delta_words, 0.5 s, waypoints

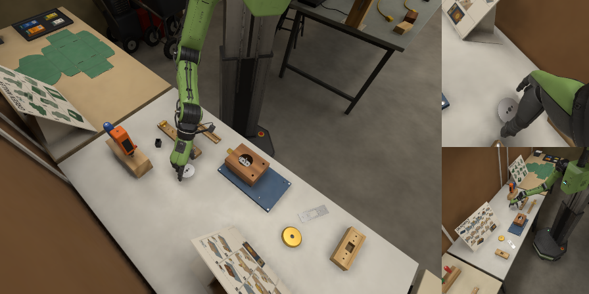R -129 771 401, -1 100 -2, -39 -2 -92, 61, tips 15 -5 124, 15 97 125, 6 44 75, -10 40 67. Base. Camera 806, 0 84 54, 100 -1 0

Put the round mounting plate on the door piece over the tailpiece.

R down 12 tipaway 0 close 22t500514498i500487497m500500499r500500499 B500500500
